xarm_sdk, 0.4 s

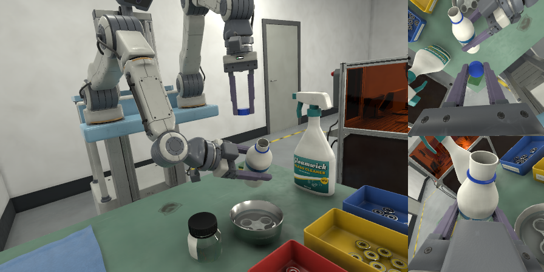R 785 73 105, 18 91 -36, 67 -39 -63, 59. L 725 78 241, 0 0 -100, -69 -72 0, 30. Camera 1153 -321 321, -82 52 -23, 55 83 -11
right.set_servo_cartesian([784.7, 73.2, 105.3, -120.1, -43.3, 10.3])
right.set_gripper_position(624)
left.set_servo_cartesian([725.5, 77.7, 241.5, -179.9, -0.3, -43.6])
left.set_gripper_position(324)

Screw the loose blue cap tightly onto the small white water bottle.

right.set_servo_cartesian([825.8, 111.9, 115.6, -144.0, -56.4, 28.9])
right.set_gripper_position(521)
left.set_servo_cartesian([725.4, 77.7, 241.6, -179.9, -0.3, -43.6])
left.set_gripper_position(0)
